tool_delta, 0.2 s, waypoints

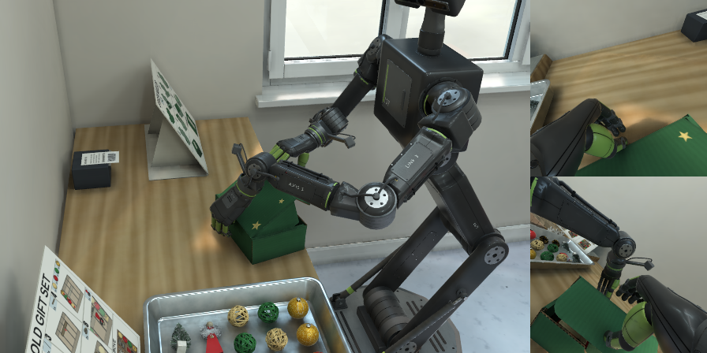R 65 826 1395, -40 87 -29, -71 -49 -51, 64, tips 14 7 124, 21 86 125, 4 86 126, -13 86 121, -27 89 109. L -80 919 1320, 6 91 41, 87 -24 42, 6, tips 15 -36 125, 21 -57 126, 4 -58 126, -12 -58 122, -28 -60 109. Base. Camera 1791, 1 51 86, 100 -2 0

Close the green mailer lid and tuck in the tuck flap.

R500500504499500500499t501502501i500500500m500500500r500500500l500500500 L500500500500500500501t501500500i500500500m500500500r500500500l500500500 B500500500
